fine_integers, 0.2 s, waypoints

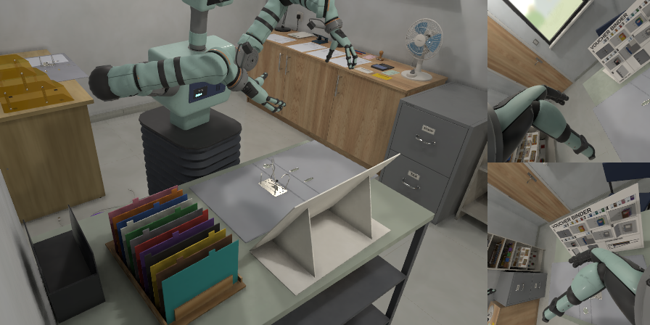R 513 -112 1215, -13 97 -19, 72 -4 -69, 81, tips 13 -10 103, 18 89 104, 3 90 105. L 468 309 1197, 0 0 -100, -100 0 0, 81, tips 13 10 103, 18 -89 104, 3 -90 105. Base. Camera 1146 -902 1601, -58 62 -53, 72 70 3
51322,-11209,121505,-16004,-7968,-4732,8060,1271,-1041,10328,1777,8906,10425,341,8970,10525,46793,30942,119672,-22220,22207,1,8060,1273,1036,10330,1782,-8906,10425,341,-8955,10524,0,0,0

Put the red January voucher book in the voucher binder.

54280,-12776,125782,-13005,-2261,-5130,8060,1258,-1031,10331,1784,8895,10429,337,8961,10529,46787,30937,119676,-22217,22200,2,8060,1273,1036,10330,1782,-8906,10425,341,-8955,10524,-1,-1,-1
